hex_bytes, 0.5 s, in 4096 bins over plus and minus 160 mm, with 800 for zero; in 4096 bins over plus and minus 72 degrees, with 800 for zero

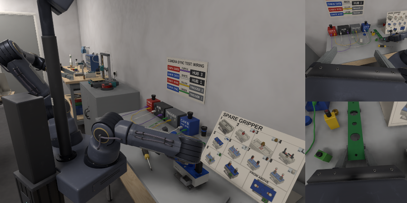R 104 616 982, 63 67 39, 52 0 -85, 48. L -513 213 1221, 87 43 23, 23 5 -97, 110. Base. Camera 1497, 0 30 95, 100 0 0

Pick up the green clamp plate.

94680A6D9800800800A7E8017FE804800800800000800800800
